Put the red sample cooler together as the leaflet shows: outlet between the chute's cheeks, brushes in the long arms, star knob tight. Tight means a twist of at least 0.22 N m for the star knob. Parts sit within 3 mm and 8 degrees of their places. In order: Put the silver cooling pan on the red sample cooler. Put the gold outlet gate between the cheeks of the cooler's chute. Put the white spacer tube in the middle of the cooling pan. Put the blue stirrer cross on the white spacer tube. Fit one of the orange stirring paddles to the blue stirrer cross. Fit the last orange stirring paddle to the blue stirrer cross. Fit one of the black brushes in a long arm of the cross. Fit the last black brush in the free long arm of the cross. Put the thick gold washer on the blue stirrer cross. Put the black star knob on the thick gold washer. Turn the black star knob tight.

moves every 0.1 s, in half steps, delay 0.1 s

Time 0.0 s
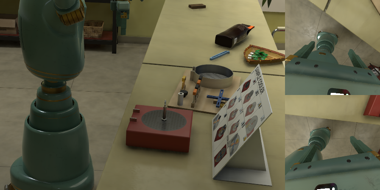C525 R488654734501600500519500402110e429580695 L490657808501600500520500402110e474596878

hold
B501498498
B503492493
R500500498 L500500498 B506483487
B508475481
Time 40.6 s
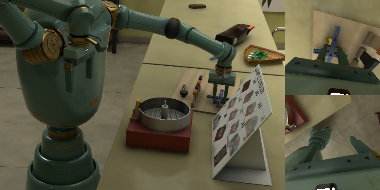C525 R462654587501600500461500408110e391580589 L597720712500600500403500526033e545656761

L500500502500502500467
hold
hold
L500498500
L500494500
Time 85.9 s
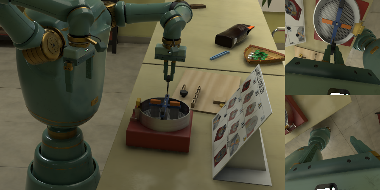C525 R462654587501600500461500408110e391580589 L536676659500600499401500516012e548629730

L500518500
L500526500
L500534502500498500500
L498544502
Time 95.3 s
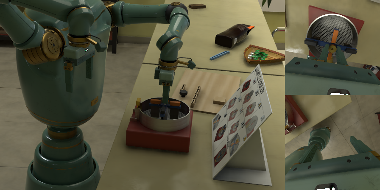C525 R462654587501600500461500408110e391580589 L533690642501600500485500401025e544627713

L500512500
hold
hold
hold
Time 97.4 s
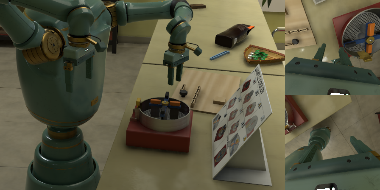C525 R462654587501600500461500408110e391580589 L544686676501600499436500423047e549630747

L520522570500536500500
L519524567500534500500
L520526570502534500500
L520528570502536500500e477536563
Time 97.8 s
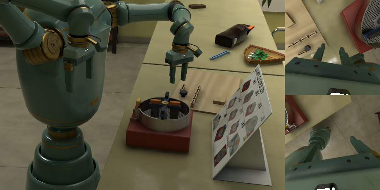C525 R462654587501600500461500408110e391580589 L548691692500600499417500444047e546637762

L520530570500536500500
L520532572500534500500
L522536574502534498505
L523540578502536498500
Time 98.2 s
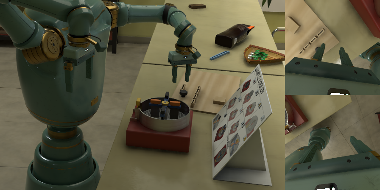C525 R462654587501600500461500408110e391580589 L553697705500600499406499465047e540644777

L523544578500534500500
L523544576500530500500
L519540563500522498500
L512532542500514498500
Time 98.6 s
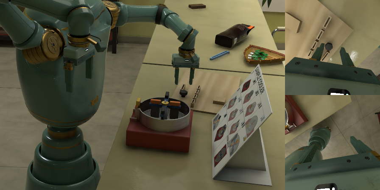C525 R462654587501600500461500408110e391580589 L558707723500600499401500490052e531648790

L507520523500508500503
L503508508
L500502502500500500495
hold
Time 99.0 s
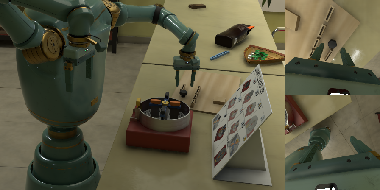C525 R462654587501600500461500408110e391580589 L560712729500600499400500497055e528649793

hold
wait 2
L500520502
L499542504
L499544504
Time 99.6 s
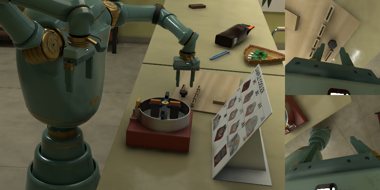C525 R462654587501600500461500408110e391579589 L560714729500600499400500497050e528650793

L500536502
L500520502
L498506502
hold
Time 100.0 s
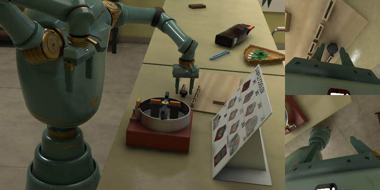C525 R462654587501600500461500408110e391580589 L560721729500600499400500497050e527653793

hold
L500498500500500500460
L500498500500500500460
L500500500500500500465
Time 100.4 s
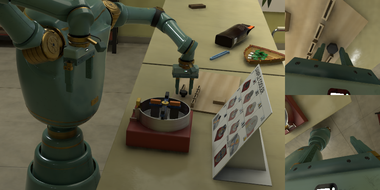C525 R462654587501600500461500408110e391579589 L560721729500600499400500497035e527653793

hold
L500496500
L500476500
L500456500
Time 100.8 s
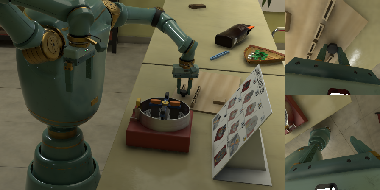C525 R462654587501600500461500408110e391579589 L560721729500600499400500497034e527653793

L500454500
L498462500
L500478500
L500492500
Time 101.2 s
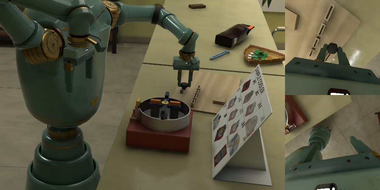C525 R462654587501600500461500408110e391579589 L560712729500600499400500497034e527650794

hold
hold
L497478493500494500500
L494458485500486500500
L489446464502476500500
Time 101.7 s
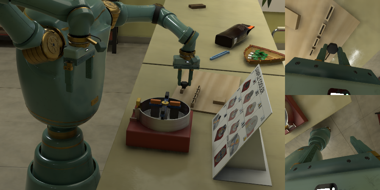C525 R462654587500600500461500408110e391580589 L560709729500600499400500495034e528649794

L484444445502470500500
L481454437500466500500
L481464437500464500500
L481470439500464500500
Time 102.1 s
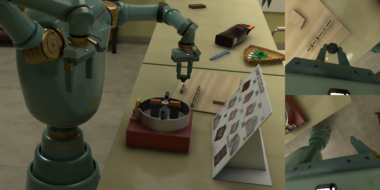C525 R462654587500600500461500408110e391579589 L556698718500600500404500474034e534646787

L480474441498464500500
L482476443498464500500
L484476443500464500500
L484480443500466502500
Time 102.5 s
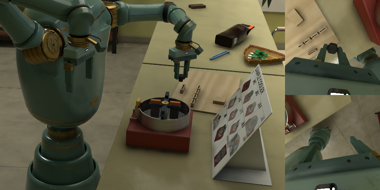C525 R462654587500600500461500408110e391579589 L552692705501600500415501448034e541642776

L482482445498466502500
L481482447498464500500
L483484447500464500500
L484484445500464500500
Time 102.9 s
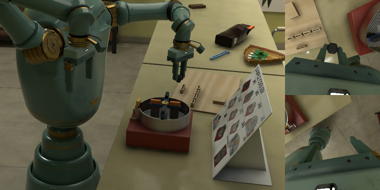C525 R462654587500600500461500408110e391579589 L548688693501600500432500427034e546637765

L482484445500466500500
L482484445498466500500
L482486443498464500500
L480486443498464500500
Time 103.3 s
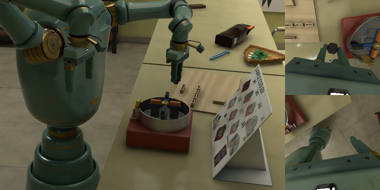C525 R462654587500600500461500408110e391579589 L545685680501600500454500411034e548631752

L480486441500466500500
L481486439500466500500
L479486436498464500500
L477490432498464500500
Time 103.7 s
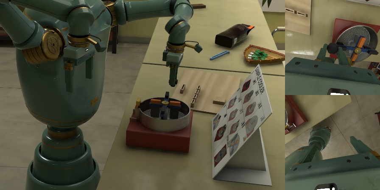C525 R462654587500600500461500408110e391579589 L541682667500600501480501402034e548625738

L478492428498466500500
L477498424498468500500e484490427
L476506426498470498500e482500427
L484514445500478498500
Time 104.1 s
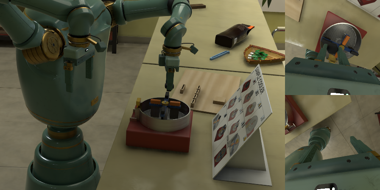C525 R462654587500600500461500408110e391580589 L536681653500600500504500400034e545620722

L490520470498488500500
L495514489498494500500
L500504498
L500500500
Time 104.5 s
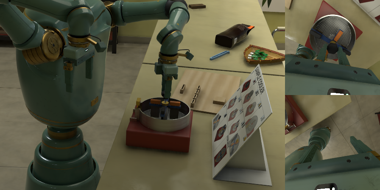C525 R462654587500600500461500408110e391580589 L533684642501600500519500402034e543622714

hold
hold
L498506502
L498512500500502500500
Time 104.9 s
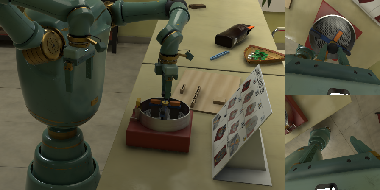C525 R462654587501600500461500408110e391580589 L533685642501600500519500402034e543622713

L498514500
L498512500
hold
L500504500
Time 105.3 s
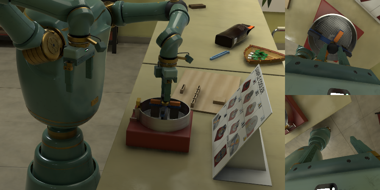C525 R462654587501600500461500408110e391580589 L533687642501600501518500402034e543623713

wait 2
L500504500498546502500
L500504500500590502500
L498504500500604500500
L498504500498606500500
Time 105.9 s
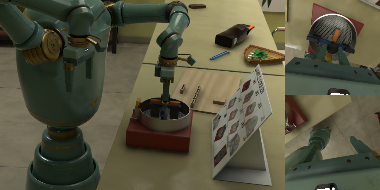C525 R462654587501600500461500408110e391580589 L533687642501600501485501401034e544627713

L498504500500608502500e504550499
L498504500500608500500
L498504498500606500500
L498504498500606502500
